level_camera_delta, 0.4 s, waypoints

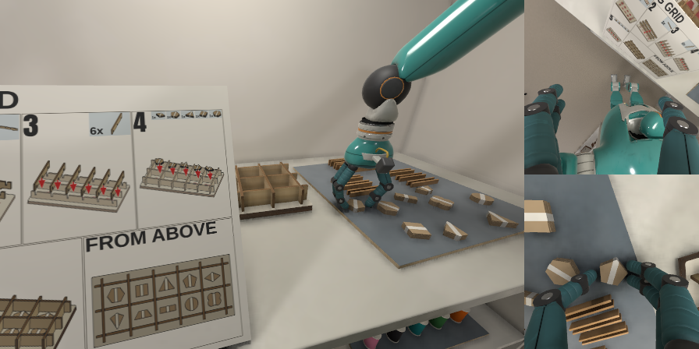R 218 234 359, 0 100 0, -100 0 9, 41, tips 0 -29 145, 12 28 147, -12 29 147. L -273 -192 -41, 0 100 0, 70 0 72, 126, tips 0 75 145, 12 -74 147, -12 -74 147. Base. Head -46 25. Camera 262, 0 42 91, 100 0 0

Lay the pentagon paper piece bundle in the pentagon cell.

R500502500500500500491t500504500i500494500m500494500 L501499500500500500500 B501500500 E500500
